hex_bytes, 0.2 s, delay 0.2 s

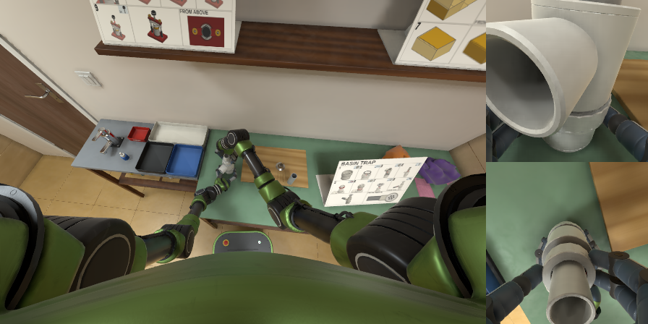R -86 819 444, 0 100 -1, 94 -1 -35, 43, tips 0 -30 144, 12 29 146, -12 31 146. L -89 937 439, 24 24 94, 97 0 -25, 53, tips 0 37 145, 12 -35 146, -12 -32 146. Base. Camera 1764, 0 89 46, 100 0 0

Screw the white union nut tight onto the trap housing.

80A7FD801808808831C70800800800800800800800800800800800800800800800B2B800800800800800800800800800800800800
